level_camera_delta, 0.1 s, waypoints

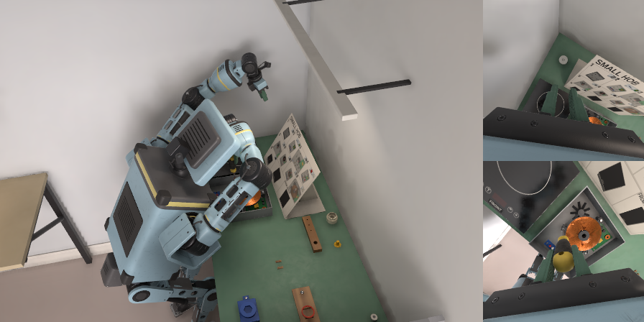R -140 1239 1325, 0 100 0, 93 0 -36, 31. L 21 1102 1605, 27 96 12, 44 -1 -90, 22. Base. Camera 1454, -5 68 73, 100 8 0

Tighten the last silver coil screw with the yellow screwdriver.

R501486498499502500491 L500500500 B500501500
